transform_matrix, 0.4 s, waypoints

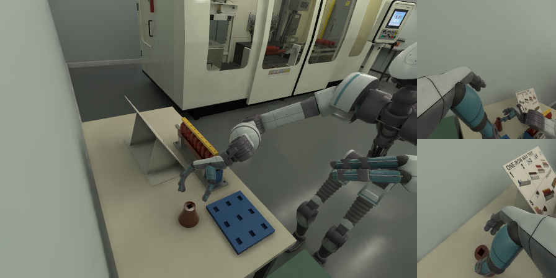R 900 -265 124, 63 40 -66, 47 -88 -8, 80, tips 21 8 153, 34 108 155, 9 108 154. L 711 103 455, 7 -76 -65, -89 25 -38, 119, tips 21 14 152, 30 -130 154, 6 -130 154. Base. Camera 1212 187 769, -50 -64 -58, -82 56 9
right matrix: 0.614 0.474 0.631 0.900 0.261 -0.876 0.404 -0.265 0.745 -0.084 -0.662 0.124; gripper: 0.080; thumb: 0.021 0.008 0.153; index: 0.034 0.108 0.155; middle: 0.009 0.108 0.154
left matrix: -0.451 -0.890 0.072 0.711 -0.606 0.246 -0.756 0.103 0.655 -0.385 -0.650 0.455; gripper: 0.119; thumb: 0.021 0.014 0.152; index: 0.030 -0.130 0.154; middle: 0.006 -0.130 0.154
base: 0.000 0.000 0.000

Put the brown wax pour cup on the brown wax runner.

right matrix: 0.484 0.499 0.719 0.903 0.181 -0.861 0.475 -0.260 0.856 -0.100 -0.507 0.095; middle: 0.009 0.109 0.154
left matrix: -0.451 -0.890 0.072 0.711 -0.606 0.246 -0.756 0.102 0.655 -0.385 -0.650 0.455
